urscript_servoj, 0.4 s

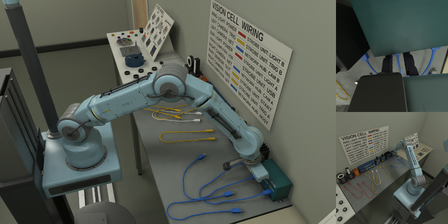R joints 26 55 -3 79 10 36 -51, 665 -281 45, 30 0 -95, 0 -100 1, 21. Torso joints 512. Base. Camera 164 -847 863, 22 76 -61, 96 -29 -1
servoj([0.4487, 0.9588, -0.0448, 1.3805, 0.1697, 0.6349, -0.8973])
rq_move(182)
set_torso([0.512])
set_base([0.000, 0.000, 0.0000])

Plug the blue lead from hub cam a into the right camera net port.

servoj([0.4563, 0.8989, -0.0332, 1.4501, 0.1661, 0.6260, -0.9130])
rq_move(180)
